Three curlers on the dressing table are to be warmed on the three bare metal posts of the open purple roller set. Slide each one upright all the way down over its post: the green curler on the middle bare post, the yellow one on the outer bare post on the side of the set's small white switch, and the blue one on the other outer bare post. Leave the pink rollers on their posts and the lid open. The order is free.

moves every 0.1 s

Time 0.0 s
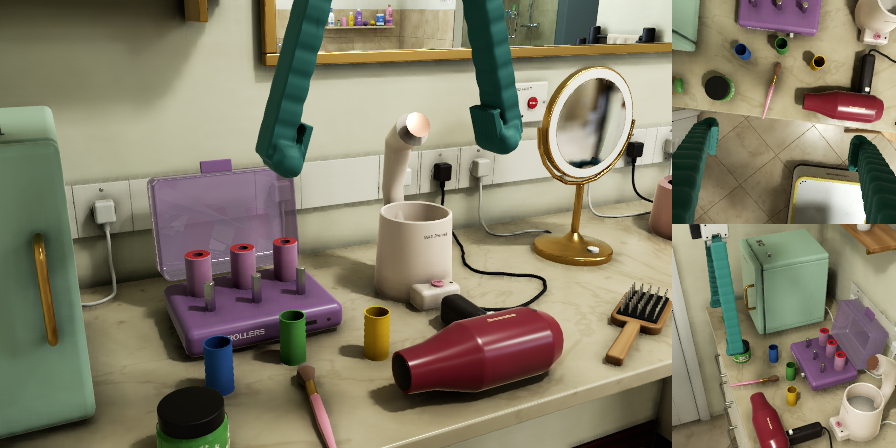C518 R514531391500600500591500541190e619433316

R500500500500500500460
R500498504500501500460
R500495510501503500460
R500499520501505500500
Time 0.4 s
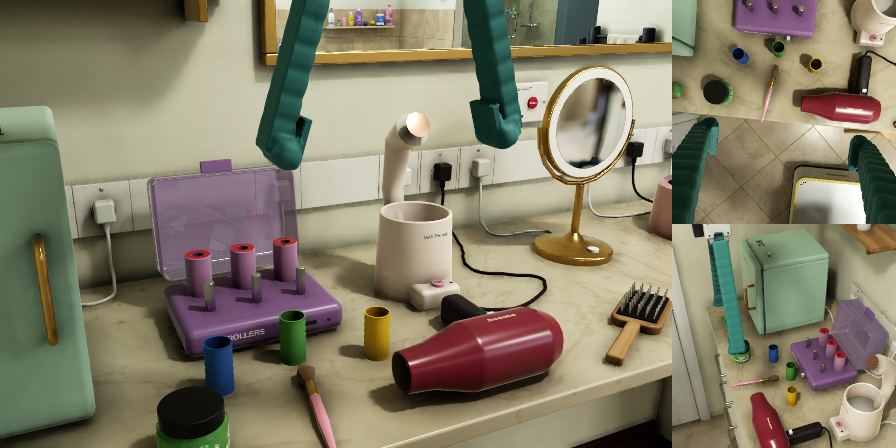C518 R514530394500600501592500539189e618433317

R500508530501506501500
R500518537501507501460
R501524539501507500460
R500529540502507500460
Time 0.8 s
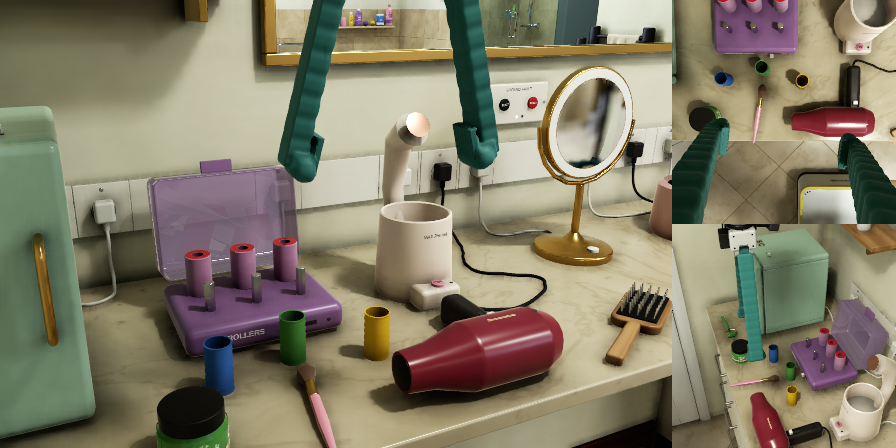C518 R514538409500600501596500529157e614436325

R500531539503507500460
R501533536503507500460
R500537534502507500460
R500539532503507501460
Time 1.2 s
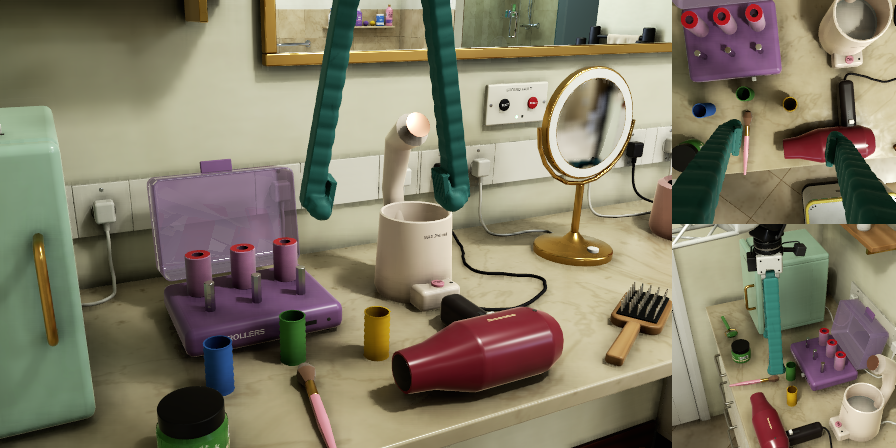C518 R514553424500600502598500519121e609441334

R500541528503507501460
R501542523503507501460
R500545519502507500460
R500542513503507500460
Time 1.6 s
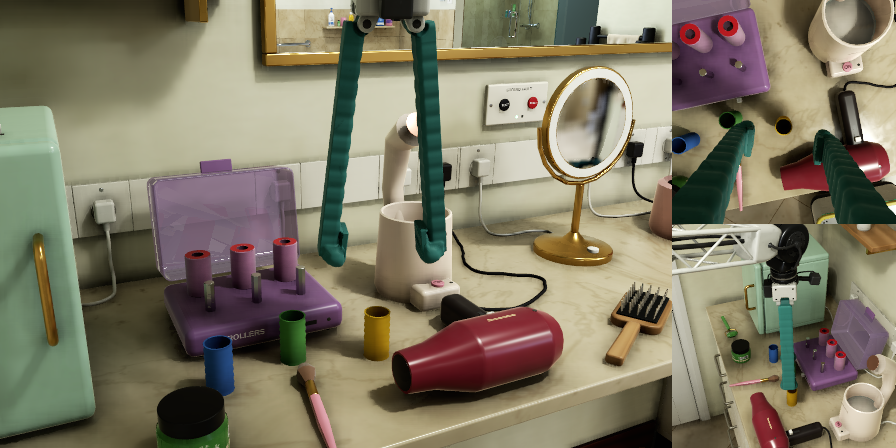C518 R514571434500600504600500509085e606444341

R500538508503507500467
R500529504502507501500
R500521502502505501500
R501512500502503500500
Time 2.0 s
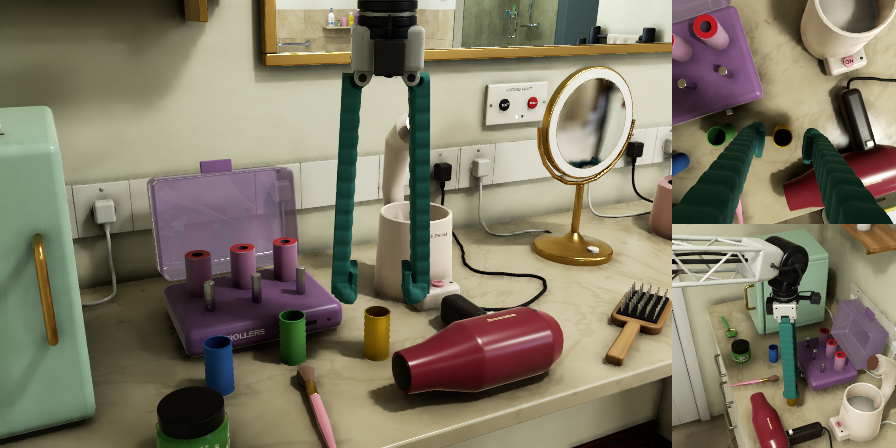C518 R514583435500600506600500500056e604446342

R500504499
hold
hold
R499507501
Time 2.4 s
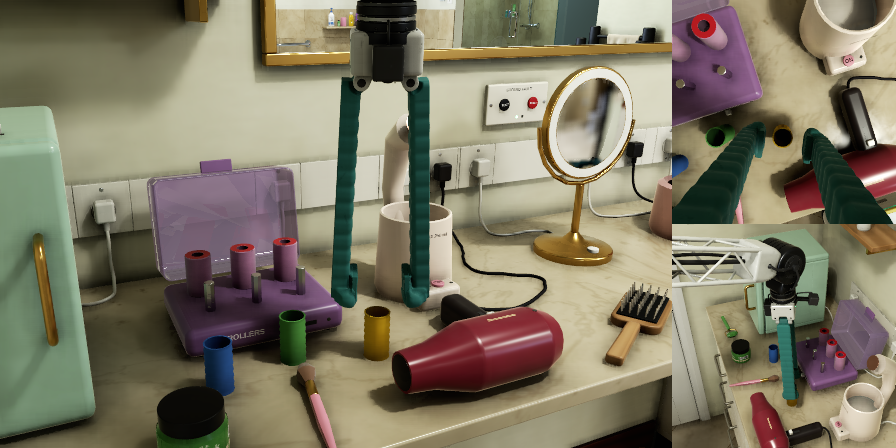C518 R514584435501600507600500499056e604446342

R498516502
R498522502
R500522500500500501467
R500517500
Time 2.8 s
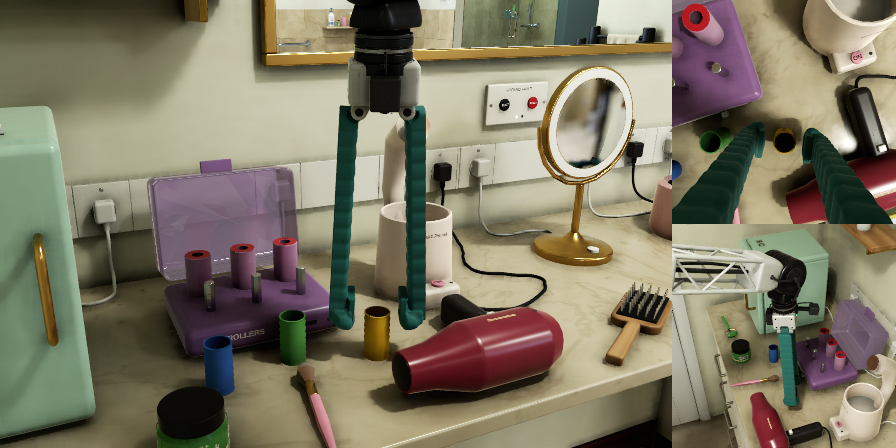C518 R514593436500600507600500499056e602447344

R501511500
R500504500500500500500
R500501500
hold
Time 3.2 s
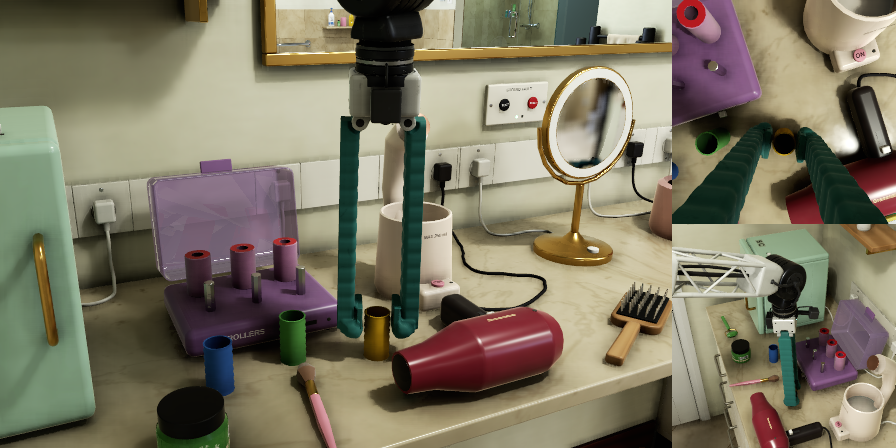C518 R514594436500600507600500499033e601447344

hold
hold
hold
hold
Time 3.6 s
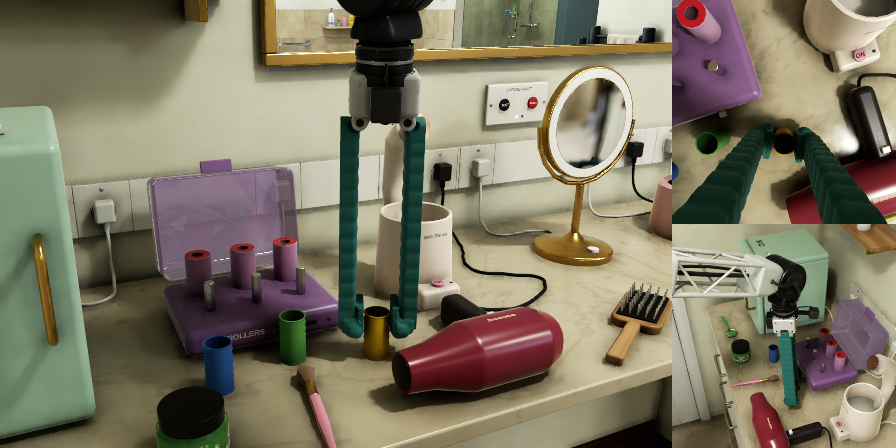C518 R514594436500600507600500499032e601447344

R499491501
R498481502
R493471506500501500500
R487466512
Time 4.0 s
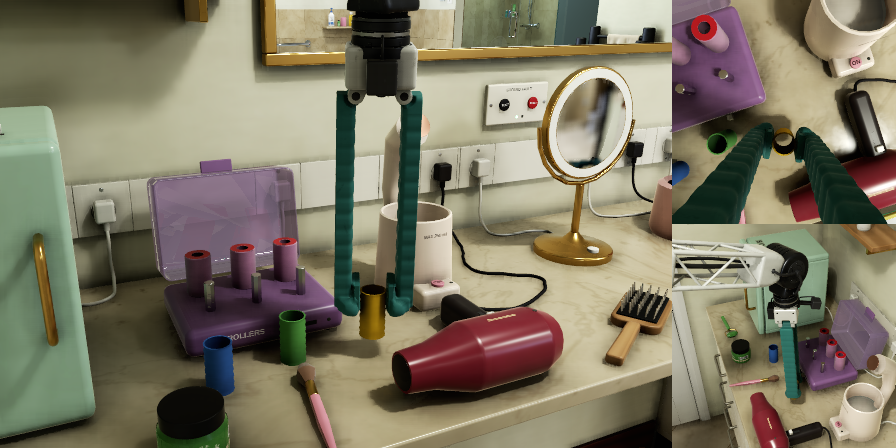C518 R512585438500600507600500499032e602447344

R479464519500502500500
R473467525500503500500
R467472530500503500500
R465479532500503500500
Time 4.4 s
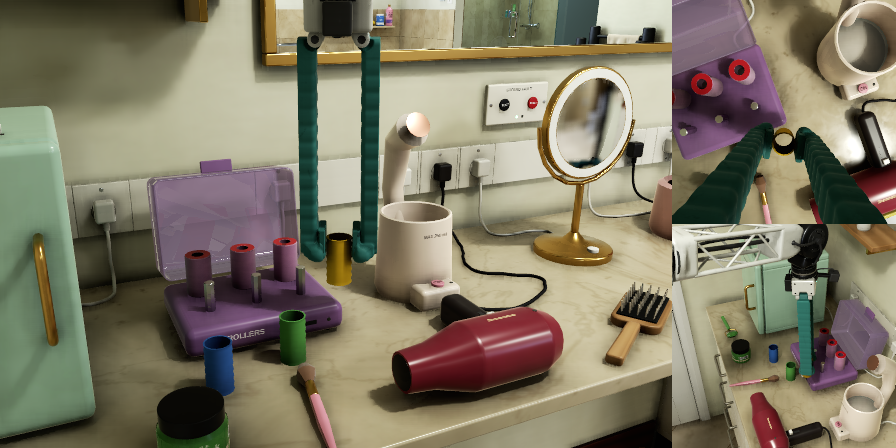C518 R500572448501600506600500495032e594454352

R467486530501503500500
R472493526501503500500
R479500519501502501500
R486504513501502501500
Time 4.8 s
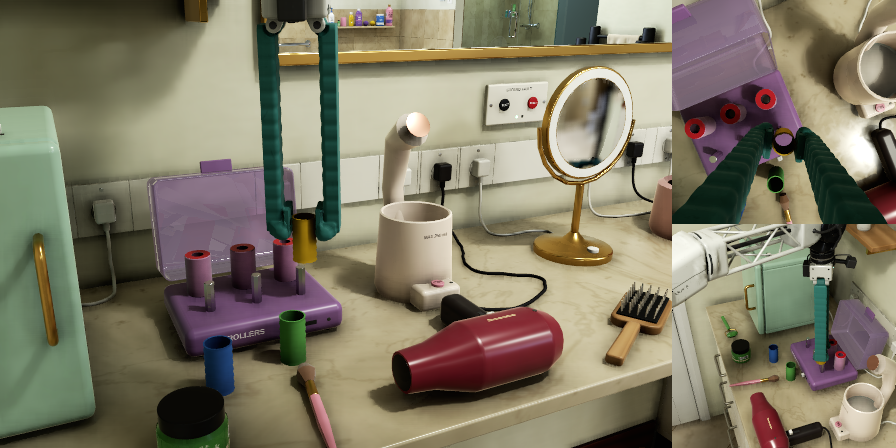C518 R489570458501600506600499491032e582467362

R493503507
hold
hold
hold
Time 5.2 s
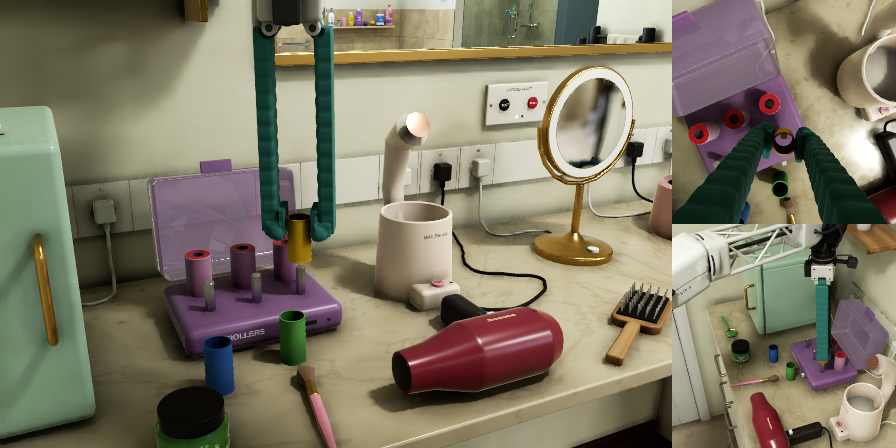C518 R488570459501600507600500490032e581468363

hold
R500505500
R500511500
R500518501
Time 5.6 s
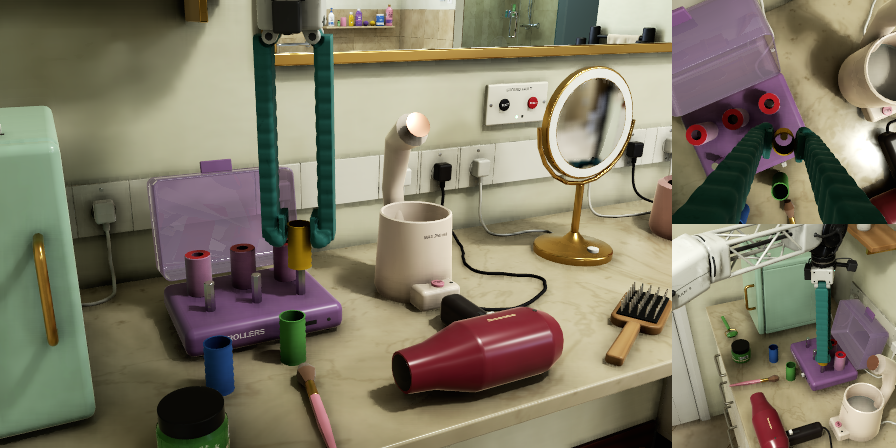C518 R488574459501600507600500490032e581468363

R501521500
R501522500
R500519500
R500514500
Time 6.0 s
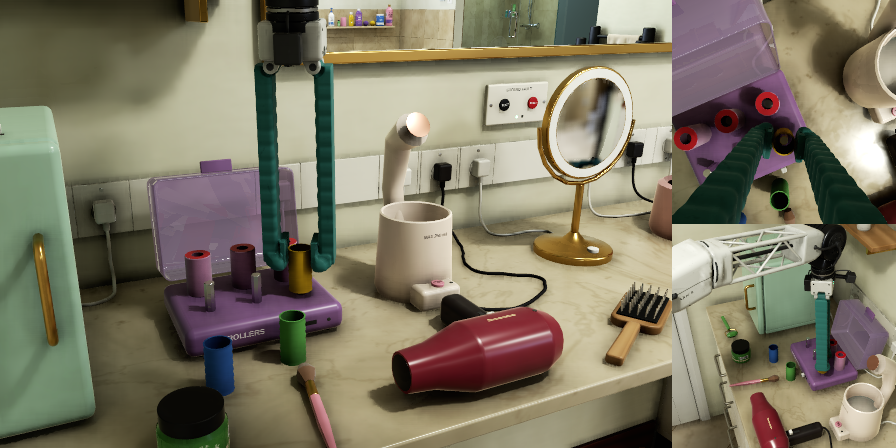C518 R488582459501600507600500490032e580468364

R500508500500500500515
R500502500500500500511
hold
hold
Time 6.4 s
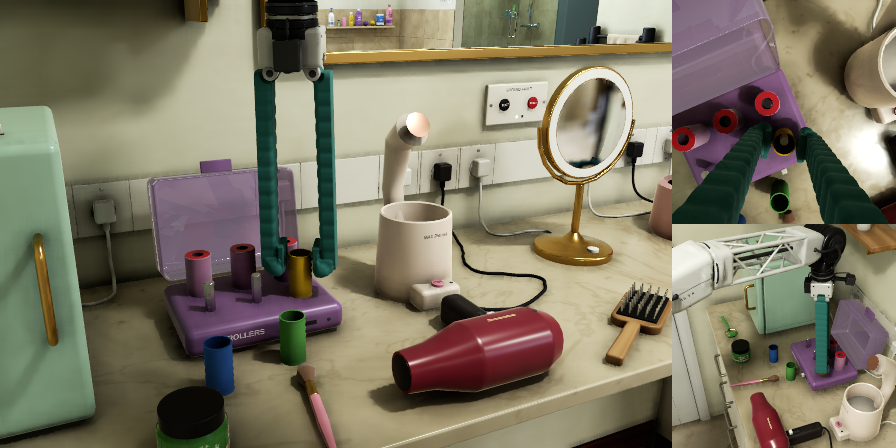C518 R488584459501600507600500490042e580469364

hold
hold
hold
hold
R501492500
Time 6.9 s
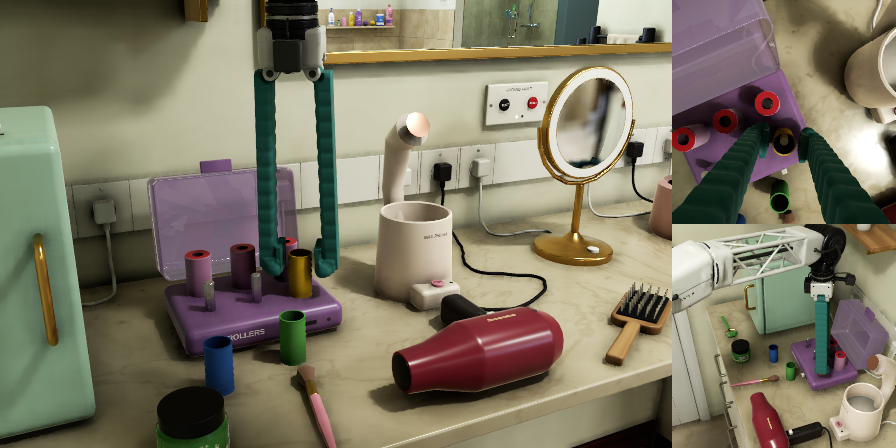C518 R488583459501600507600500490043e580469364

R501483499500499500500
R500473495500497500500
R499469489500495500513
R499475477500493500500
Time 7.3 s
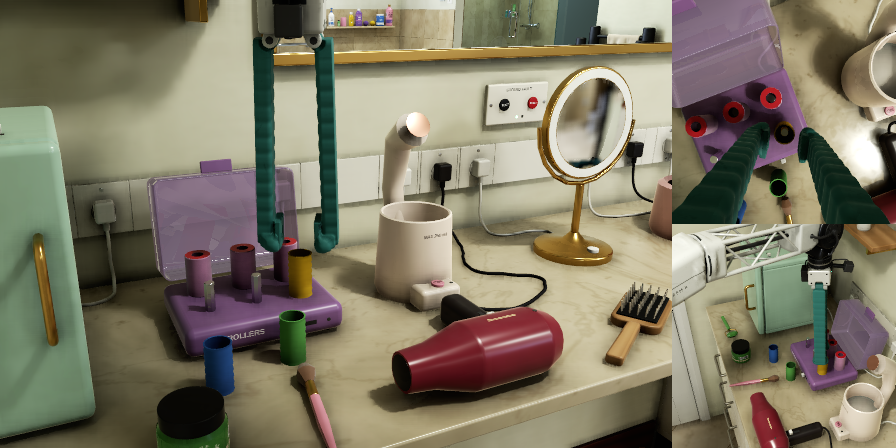C518 R488572456500600507600500496043e581466362

R499489465500491500500
R498506459500490500500
R498518460500490500500
R499524467499490500500
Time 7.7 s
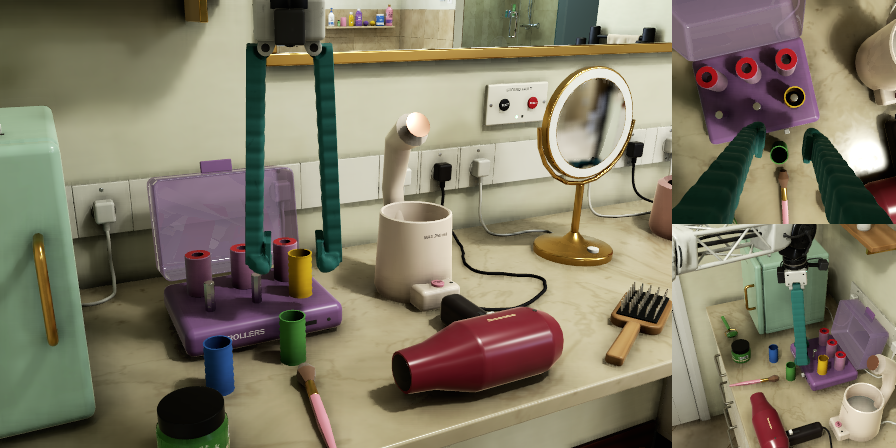C518 R487576440499600508599500510056e586458350

R499522474499491500500
R500517483499492500500
R500514489499494500500
R500508495499497500500
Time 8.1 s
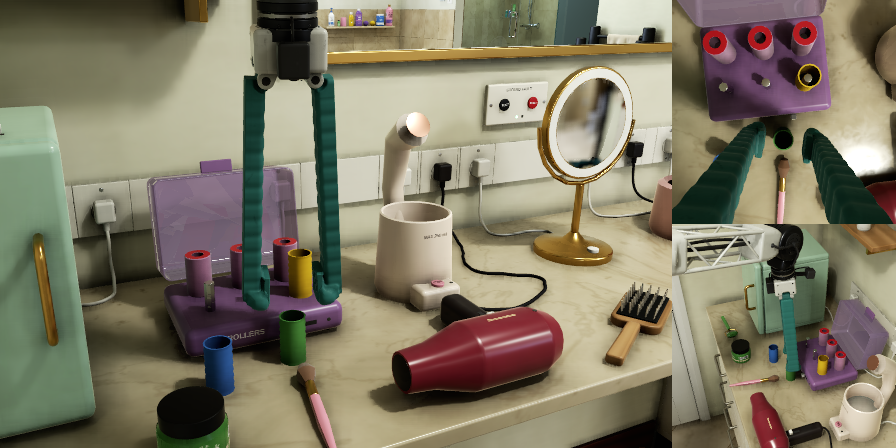C518 R487583433499600508598500520056e587455346

R500502498499499500500
hold
hold
hold
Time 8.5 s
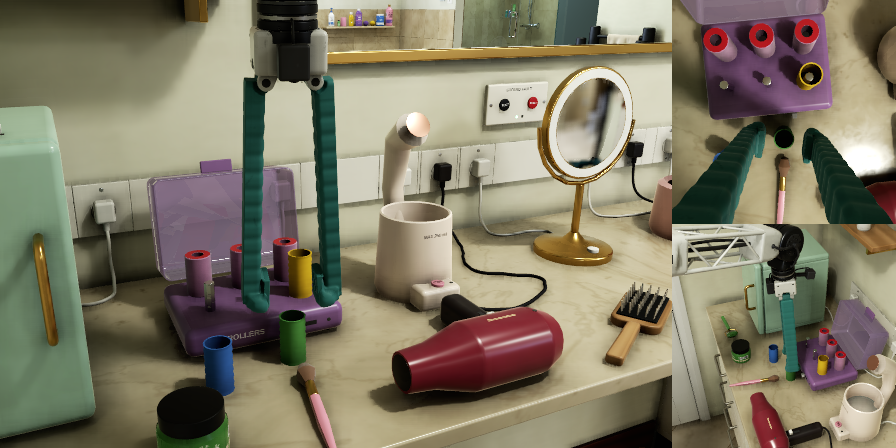C518 R487583433499600507598500521056e587455346

R501508500
R501516500
R500522500
R500522500500500500467
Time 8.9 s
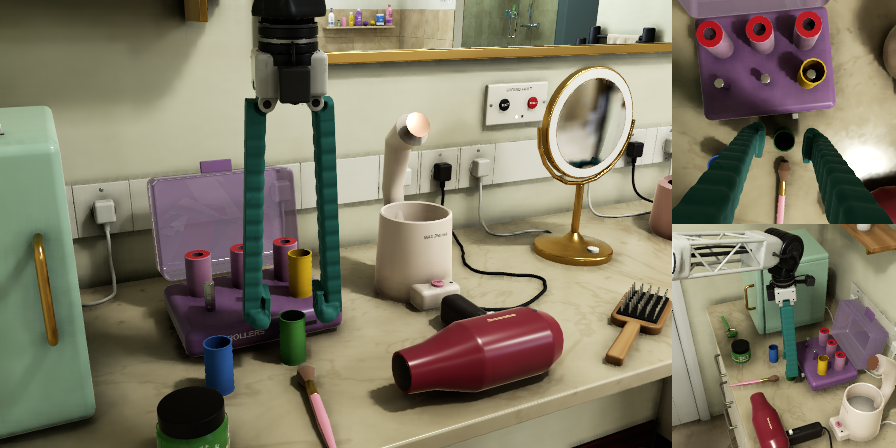C518 R487590433499600507598500521056e586456347

R500518499
R500510500
R500503500
R500501500
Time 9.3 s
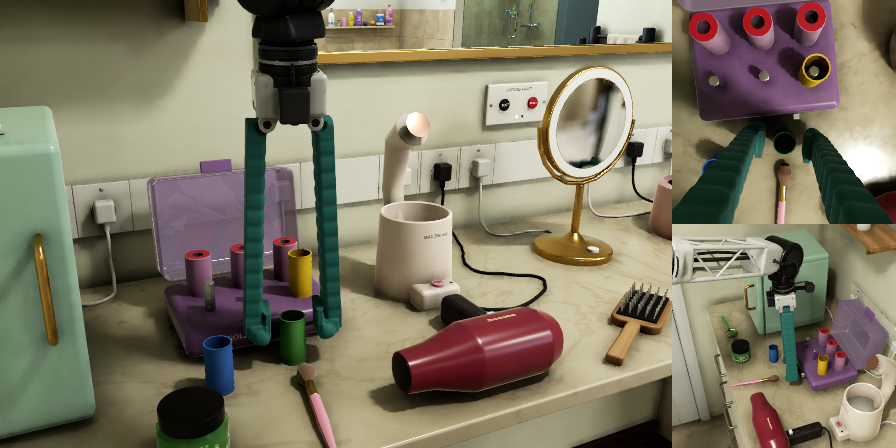C518 R487594433499600507598500521056e585457347

hold
hold
hold
hold
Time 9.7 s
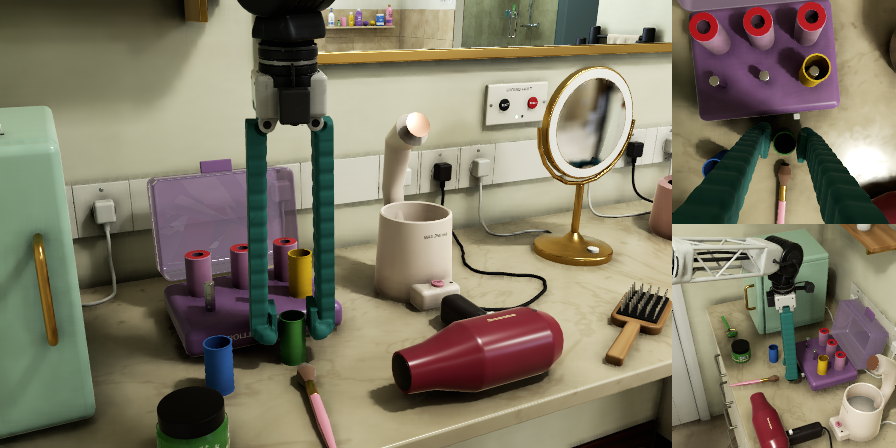C518 R487594433499600507598500521035e585457347

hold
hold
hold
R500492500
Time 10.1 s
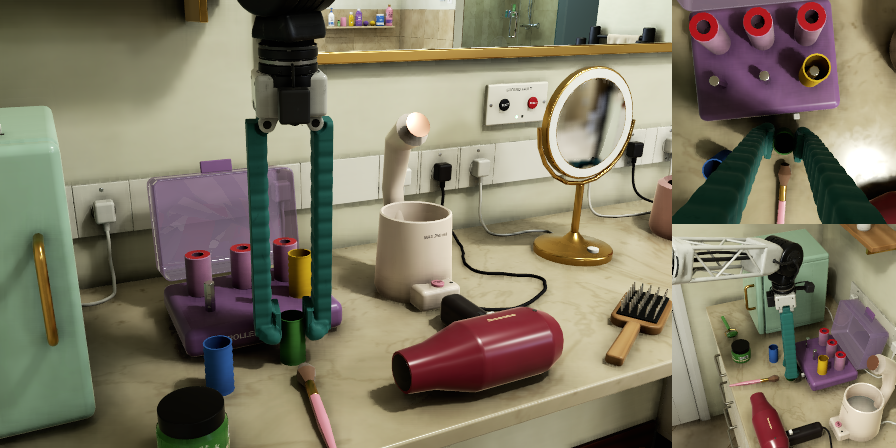C518 R487594433499600507598500521028e585457347

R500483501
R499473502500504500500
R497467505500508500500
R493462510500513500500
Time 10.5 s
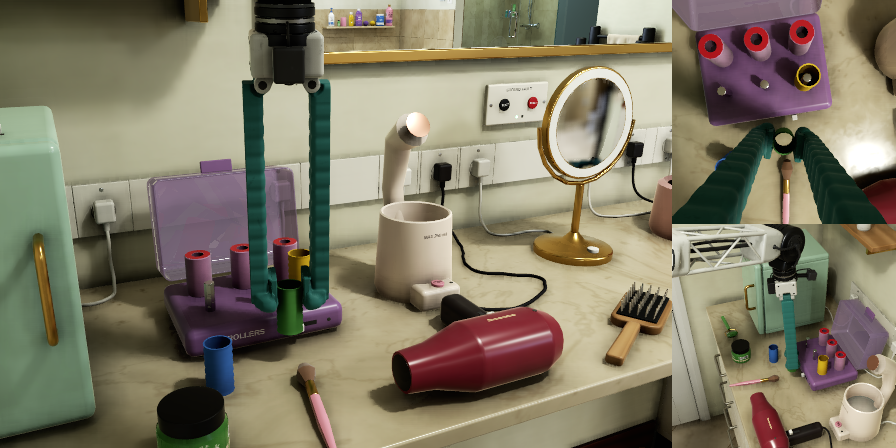C518 R486582434499600507599500513029e586456347

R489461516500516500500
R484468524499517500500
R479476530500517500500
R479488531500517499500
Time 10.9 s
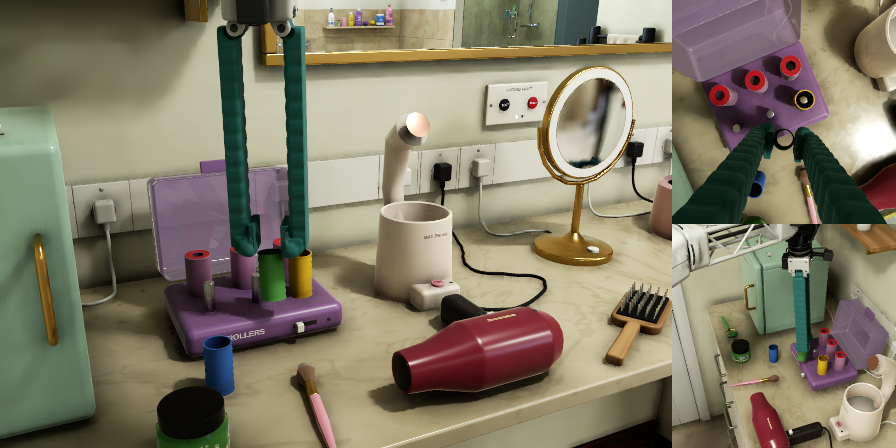C518 R478569444501600506599500488029e579464354

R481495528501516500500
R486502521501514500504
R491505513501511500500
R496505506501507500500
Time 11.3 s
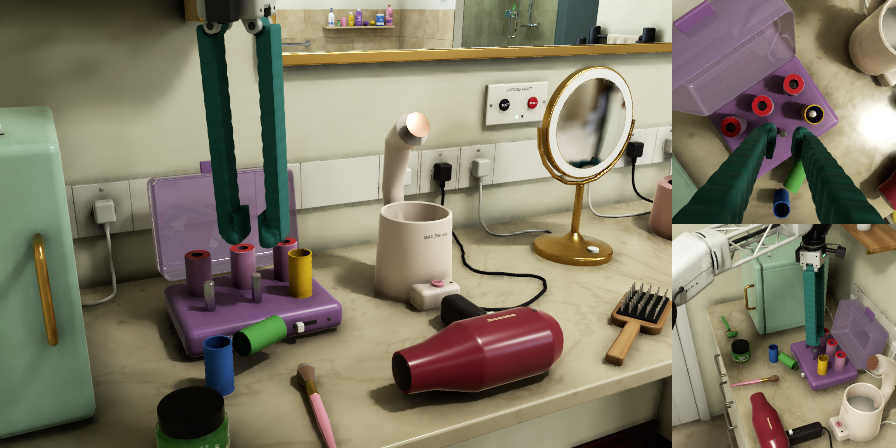C518 R473570452503600506595499470023e569476363

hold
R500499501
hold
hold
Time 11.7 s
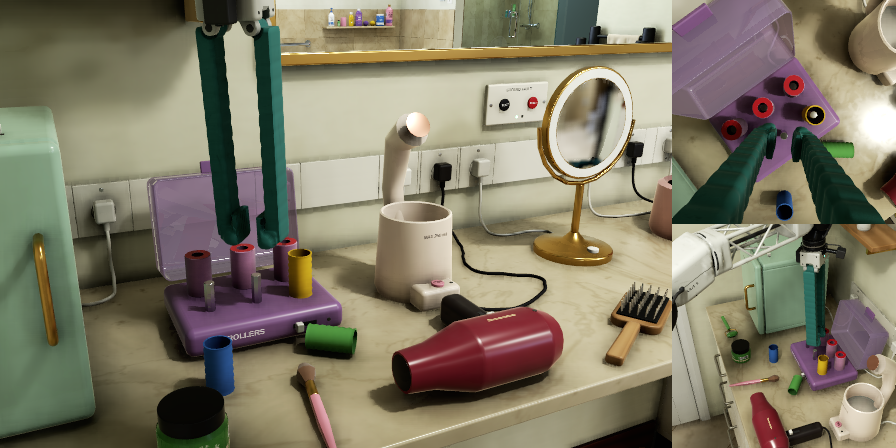C518 R473570452503600507595500469023e569476363

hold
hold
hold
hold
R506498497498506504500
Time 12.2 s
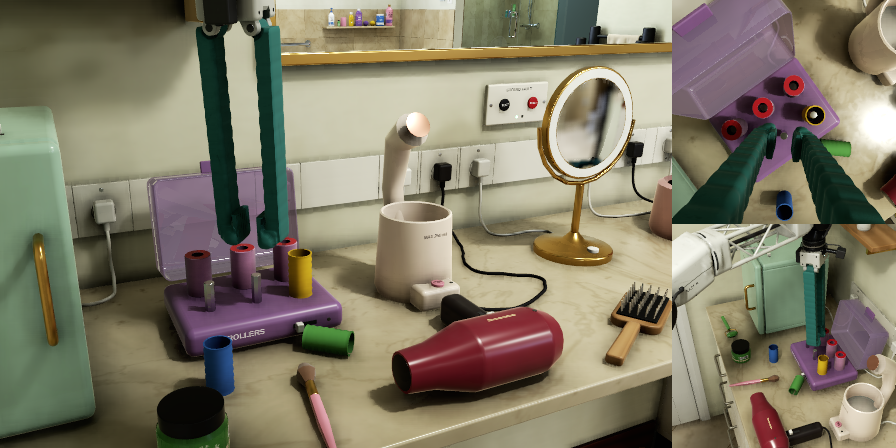C518 R473570452502600507595500469023e569476363

R512496494495514509500
R521493491493521513500
R525497488492525515522
R530499486492526516500
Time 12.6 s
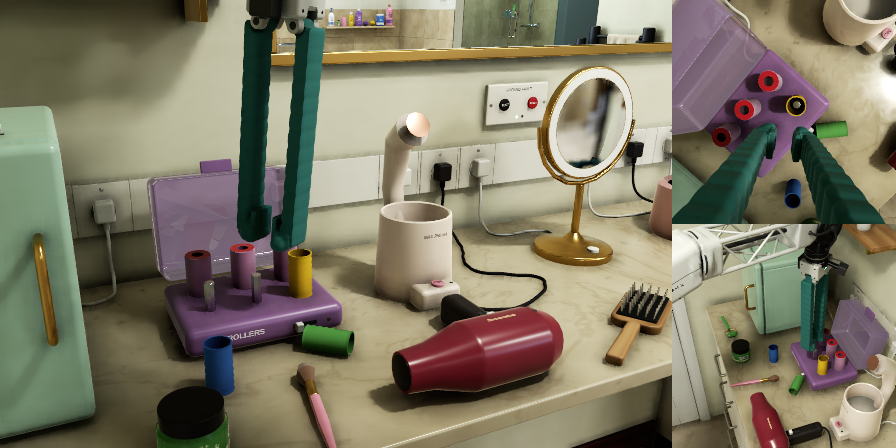C518 R480569449488599500582510444023e586462359

R531502485492526516500
R532506485492526516500
R533510485492527516500
R532514485492527515500
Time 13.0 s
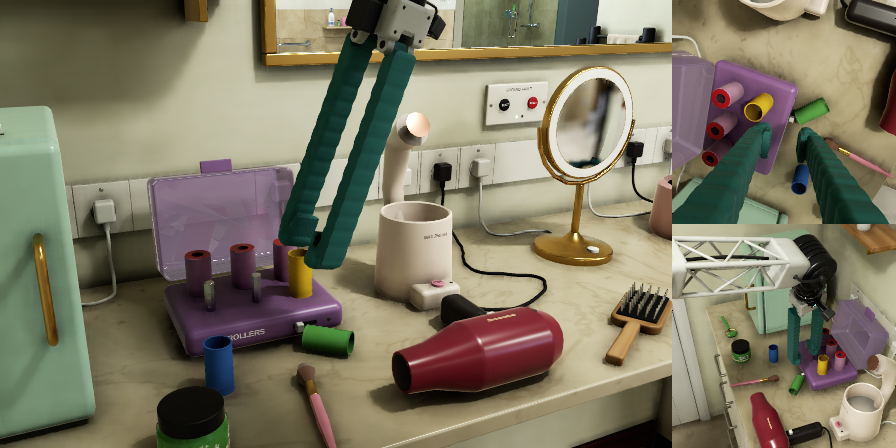C518 R494572442464593498551518416043e612445348

R530517485491527515500
R528521486491527515500
R527523488492527515500
R521521491493525513500
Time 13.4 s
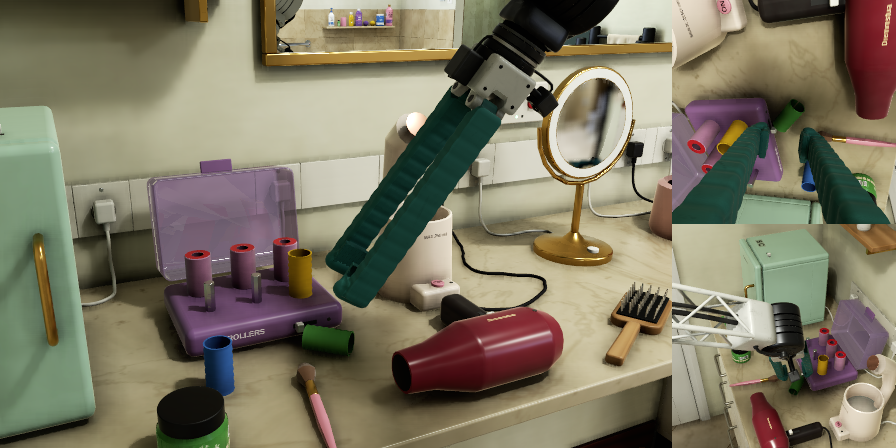C518 R505581437443582506510514401045e630435336

R515518493493522511500
R510516495493520510500
R506514497494519509500
R503511499495516508500
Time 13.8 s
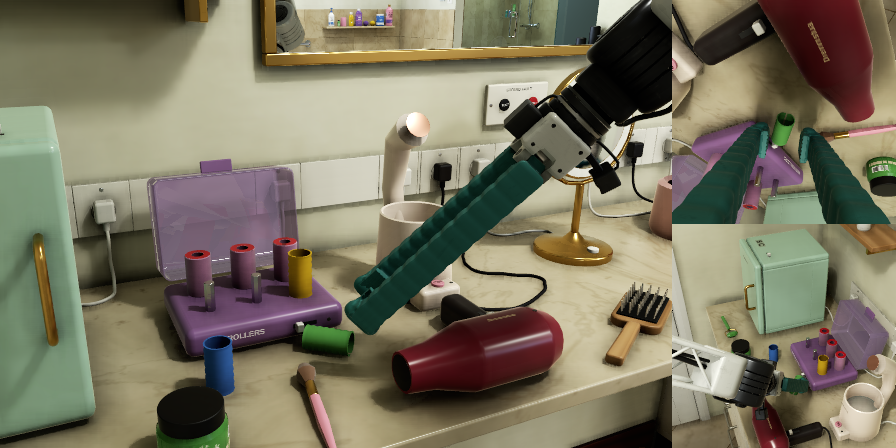C518 R510588435434573518478503403045e635433330

R501506499497509504500
hold
hold
R499502500
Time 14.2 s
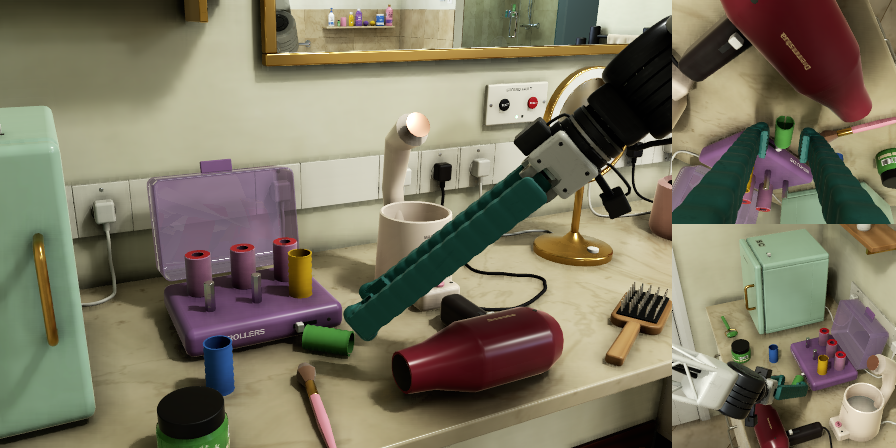C518 R511589434433571521470500405045e636432329

R495506502500501500500
R489512504
R485517504
R484518505
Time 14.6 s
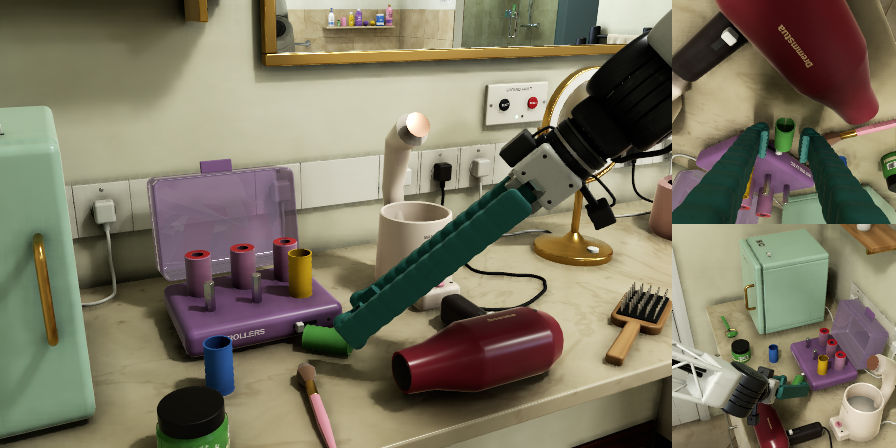C518 R507594436433571522469500405045e632434333

R486515505
R489512504
R492508502
R495504501
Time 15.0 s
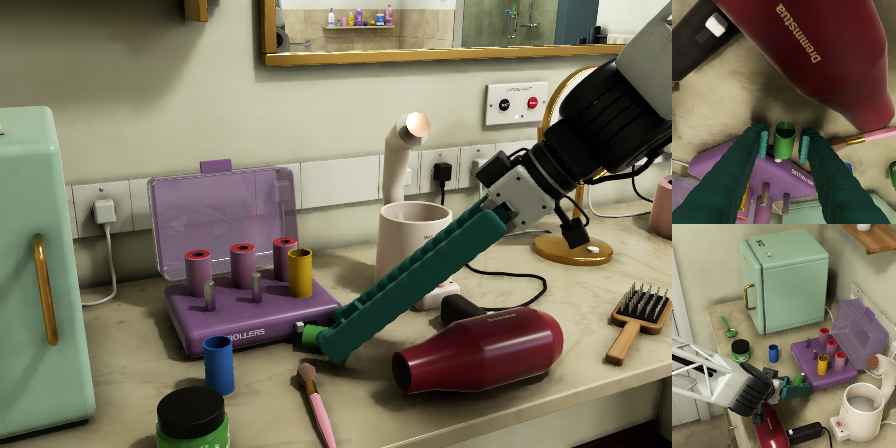C518 R502599437433571522469500405045e627437337

R497502501
hold
hold
R500500500500500500478
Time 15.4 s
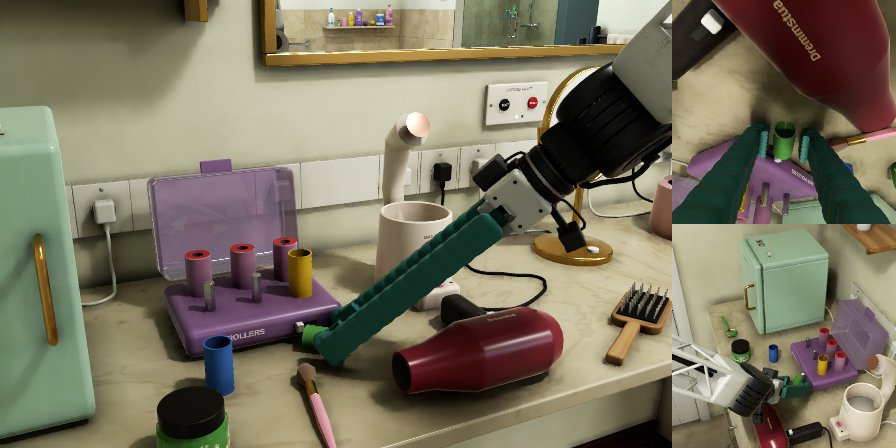C518 R501600437433571522469500405045e626437338

hold
hold
hold
hold
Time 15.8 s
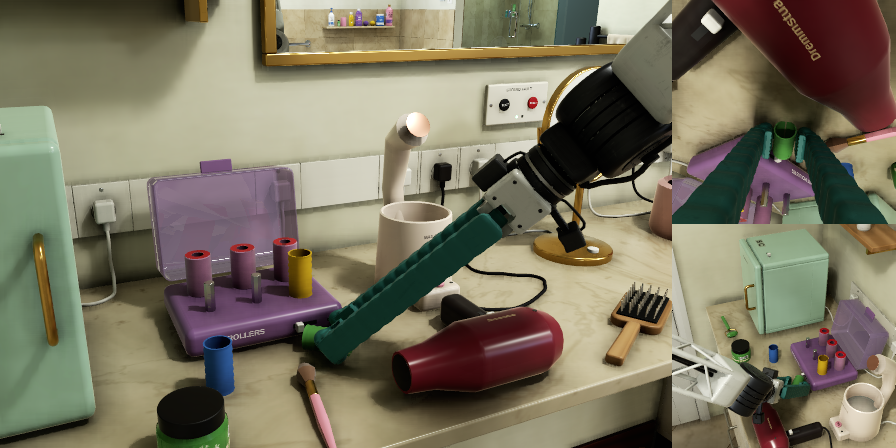C518 R501600437433571522469500405033e626437338

hold
hold
hold
hold
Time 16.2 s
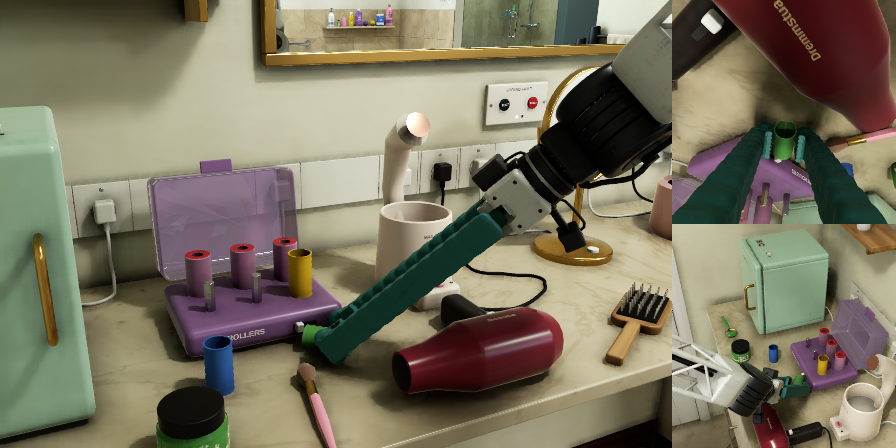C518 R501600437433571522469500405032e626437338

hold
R502496500
R504491499
R506484498
R507480497500499499500
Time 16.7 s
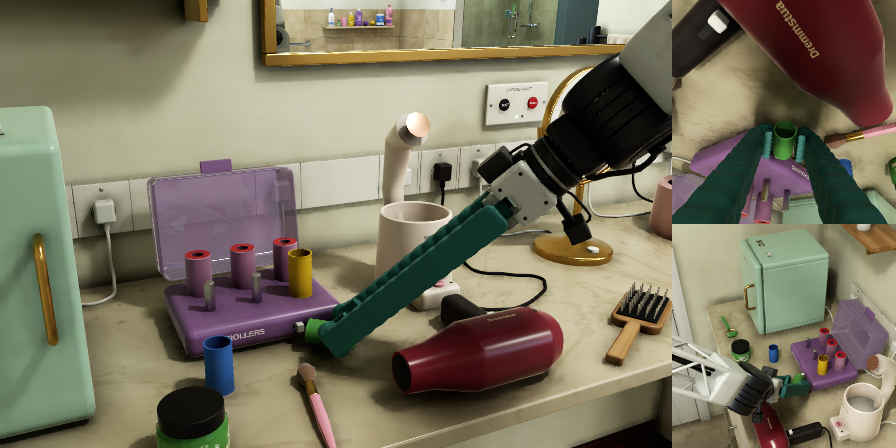C518 R503596437433571522469500405032e629436336

R506478497502497496500
R504480498504494492500
R502481500505492490500
R501482501505491489500
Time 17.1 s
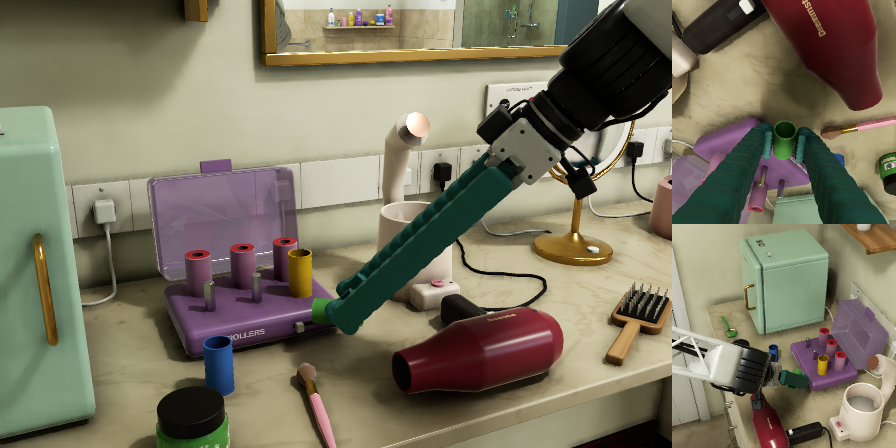C518 R504587436438576521476507403032e632433329

R500485501506491488500
R499486501506491488500
R498485501507490487500
R496483502508488485500
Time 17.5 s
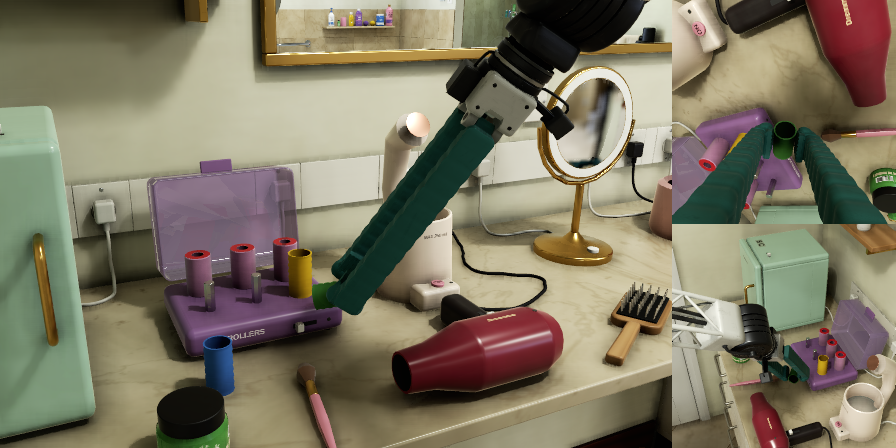C518 R504581437449584520492518402032e630433327

R493482503508487484500
R489482505509486482500
R485482507511484480500
R481482508512482478500
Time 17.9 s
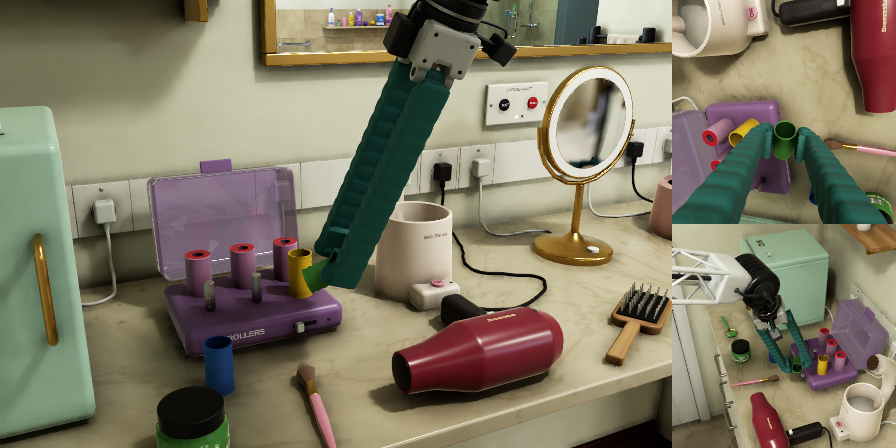C518 R500573438468592522519530406032e620436328

R479485510512482477500
R477488510513482477500
R475491510513482478500
R474494510513482478500
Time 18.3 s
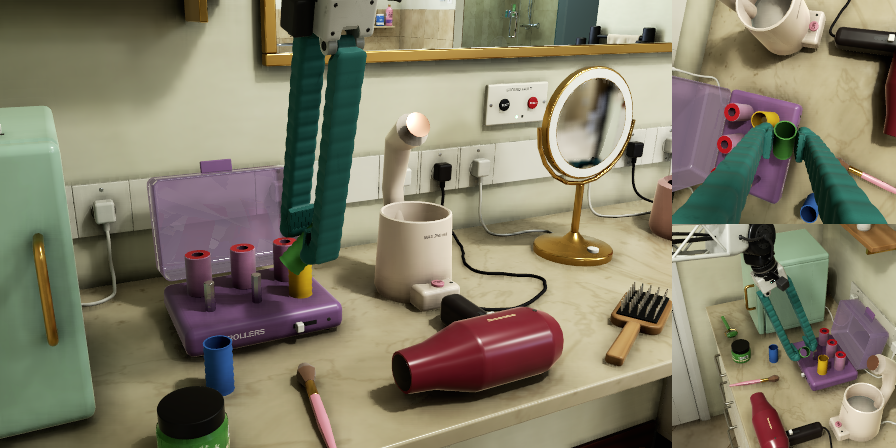C518 R490567443492594533553532422032e600444332

R473498511513482478500
R473501510513482478500
R474503509513482477500
R476505509513481477500
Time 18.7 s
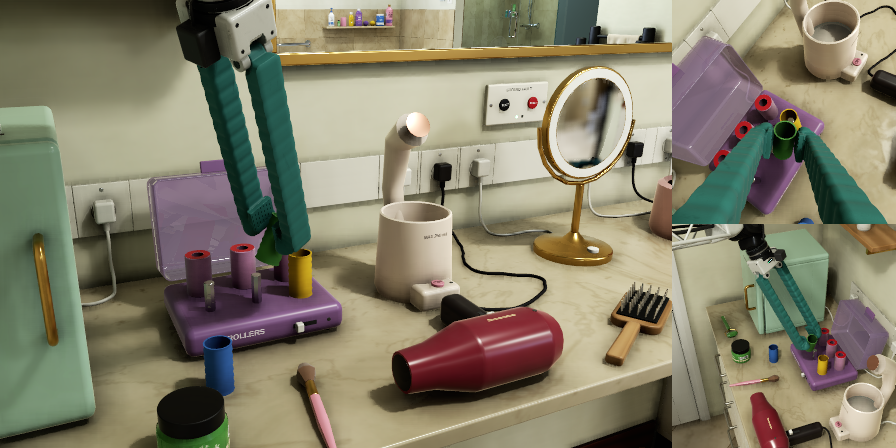C518 R480566447511587548580521444032e578455333

R479508508513481477500
R486509505512484480500
R492509502510487484500
R496506501506491490500
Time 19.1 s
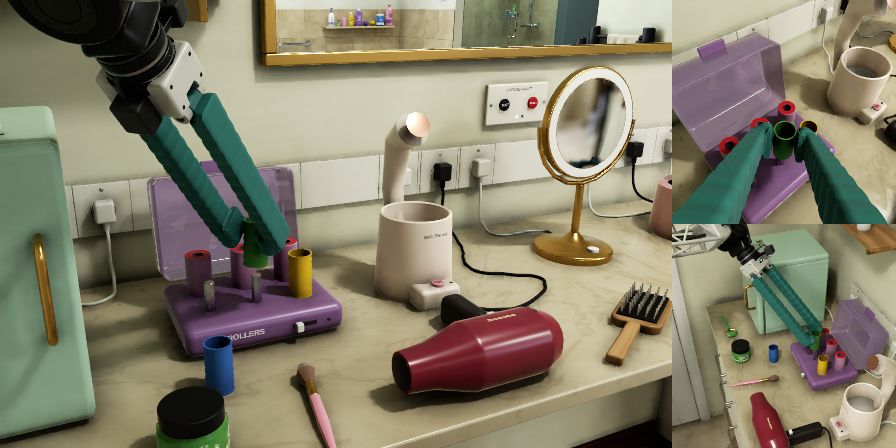C518 R473569450521573565594503466032e564463329

hold
R501501500500499499500
hold
hold
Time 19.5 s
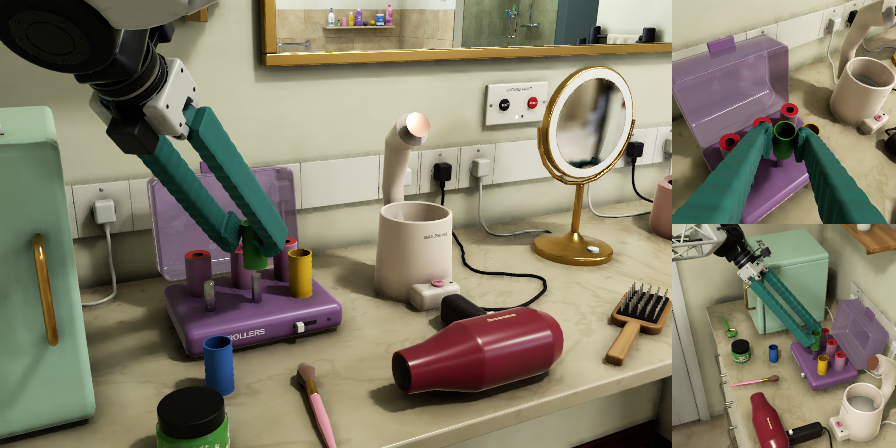C518 R473570450521571568595500470032e564463328

R501503501498500501500
R501506502496500502500
R501510502
R500513500
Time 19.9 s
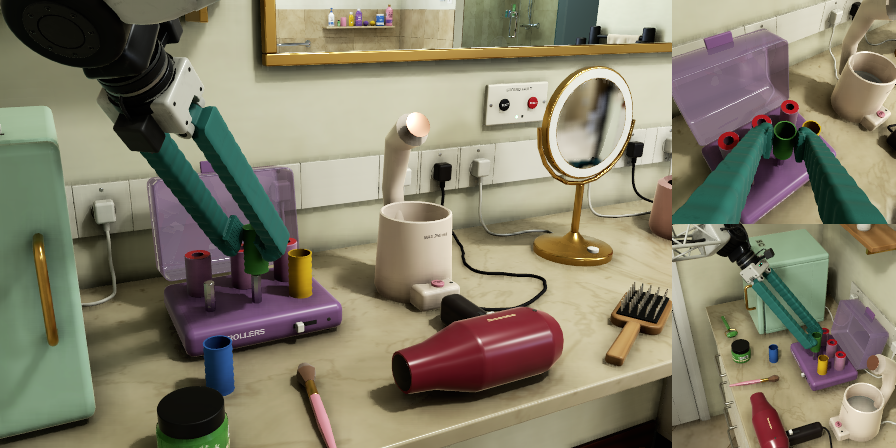C518 R473572451520573565595501469032e564463330

R500517500
R500519500
R500519500
R500517500499500501500
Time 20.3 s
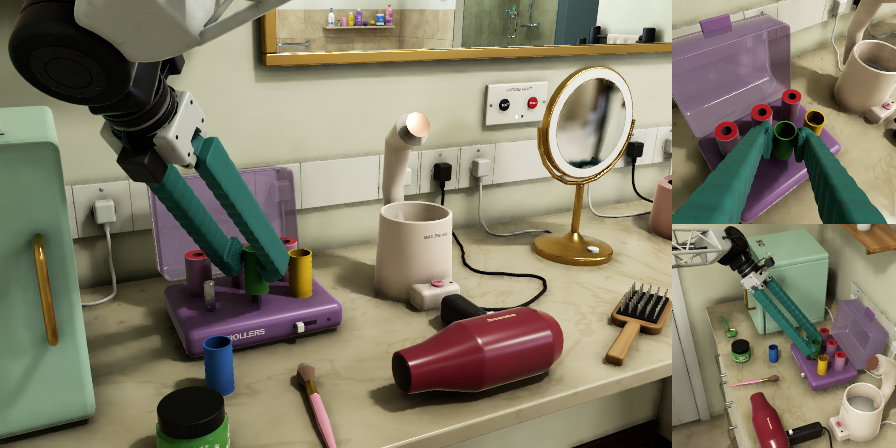C518 R473580451520573565595500470032e563465330

R500512500
R501507500500500500515
R501503500500500500510
hold
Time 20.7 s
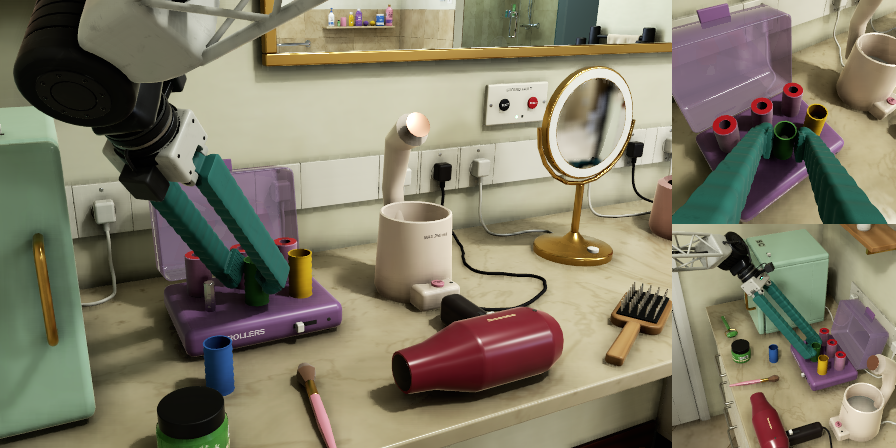C518 R473583451520573565595501470032e562465330

hold
hold
hold
hold
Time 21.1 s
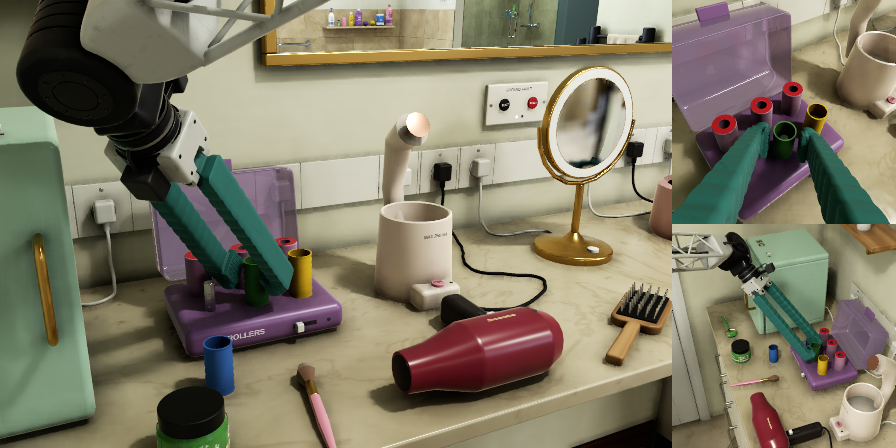C518 R473584451520573565595501470042e562465331

hold
R499494497
R499488494
R498483487
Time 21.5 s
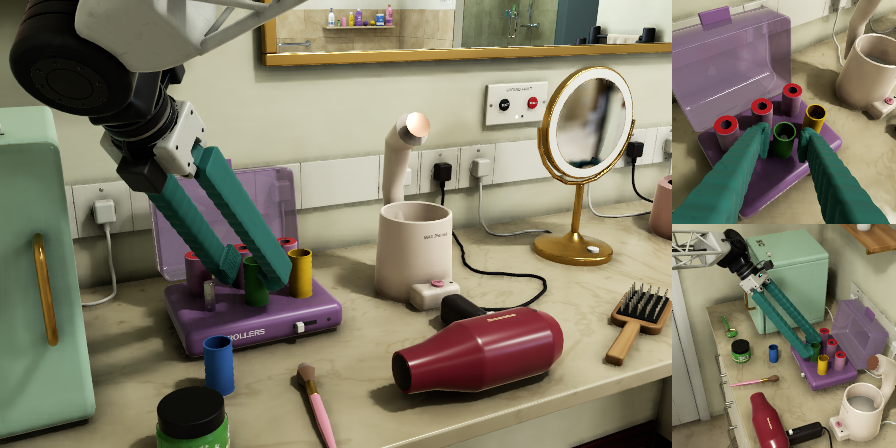C518 R472581449520573565595501470042e563465330

R496482481500500500514
R494484473
R494490469499500500500
R495498466493500502500
